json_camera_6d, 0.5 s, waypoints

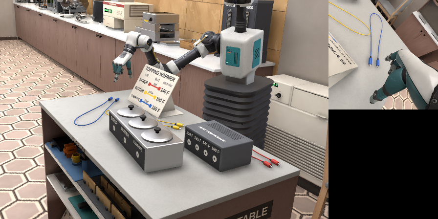R -218 -164 1956, -4 94 33, -60 24 -76, 72, tips 15 -12 123, 15 105 124, 6 43 74, -10 40 67, -22 39 60. Base. Camera 600, 5 -94 -33
{"arm": {"position": [-0.218, -0.164, 1.956], "rotation": [0.796, 0.233, -0.559, -0.604, 0.237, -0.761], "gripper": 0.072, "thumb": [0.015, -0.012, 0.123], "index": [0.015, 0.105, 0.124], "middle": [0.006, 0.043, 0.074], "ring": [-0.010, 0.040, 0.067], "little": [-0.022, 0.039, 0.060]}, "base": [0.000, 0.000, 0.000]}

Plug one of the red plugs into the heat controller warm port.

{"arm": {"position": [-0.213, -0.256, 1.924], "rotation": [0.796, 0.236, -0.557, -0.603, 0.235, -0.762], "gripper": 0.072, "thumb": [0.015, -0.012, 0.123], "index": [0.015, 0.106, 0.124], "middle": [0.006, 0.043, 0.075], "ring": [-0.010, 0.040, 0.066], "little": [-0.021, 0.039, 0.060]}, "base": [0.000, 0.000, 0.000]}
